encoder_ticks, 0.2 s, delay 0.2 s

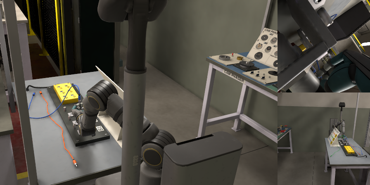R joints -40 51 -23 104 34 -60 -96, 639 94 997, 75 -66 9, 66 75 -7, 1, tips 13 33 103, 17 48 105, 3 46 104. Torso joints 588. Base. Camera -624 437 1702, 80 -41 -43, -44 -90 5
1591,2629,1791,3230,2434,1369,959,1,13,33,103,17,48,105,3,46,104,588,0,0,2048

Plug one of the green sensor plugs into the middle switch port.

1592,2630,1790,3228,2433,1370,960,26,13,16,104,17,56,106,3,57,105,588,0,0,2048
